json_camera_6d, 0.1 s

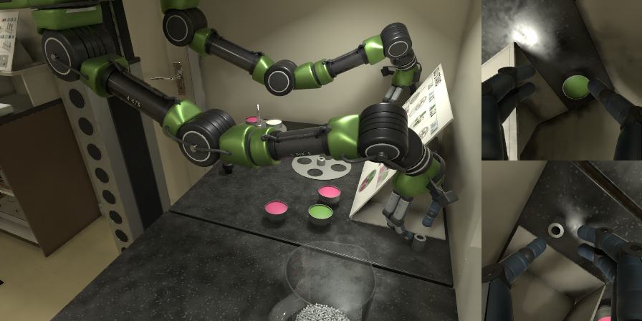R 342 126 627, 22 85 47, -94 31 -13, 35, tips 0 -27 145, 12 26 146, -12 26 147. L 513 -161 1031, 7 87 49, 89 -28 37, 59, tips 0 39 145, 12 -38 146, -12 -38 146. Base. Camera 1353, -7 -88 -48
{"right": {"position": [0.342, 0.126, 0.627], "rotation": [0.253, 0.418, -0.873, -0.943, 0.308, -0.126], "gripper": 0.035, "thumb": [0.000, -0.027, 0.145], "index": [0.012, 0.026, 0.146], "middle": [-0.012, 0.026, 0.147]}, "left": {"position": [0.513, -0.161, 1.031], "rotation": [-0.456, -0.404, 0.793, 0.887, -0.281, 0.366], "gripper": 0.059, "thumb": [0.000, 0.039, 0.145], "index": [0.012, -0.038, 0.146], "middle": [-0.012, -0.038, 0.146]}, "base": [0.000, 0.000, 0.000]}

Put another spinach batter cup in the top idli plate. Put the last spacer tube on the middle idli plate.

{"right": {"position": [0.344, 0.127, 0.628], "rotation": [0.253, 0.418, -0.873, -0.943, 0.309, -0.126], "gripper": 0.036, "thumb": [0.000, -0.027, 0.145], "index": [0.012, 0.026, 0.147], "middle": [-0.012, 0.026, 0.147]}, "left": {"position": [0.519, -0.154, 1.034], "rotation": [-0.448, -0.407, 0.796, 0.891, -0.277, 0.360], "gripper": 0.060, "thumb": [0.000, 0.039, 0.145], "index": [0.012, -0.038, 0.146], "middle": [-0.012, -0.038, 0.146]}, "base": [0.000, 0.000, 0.000]}
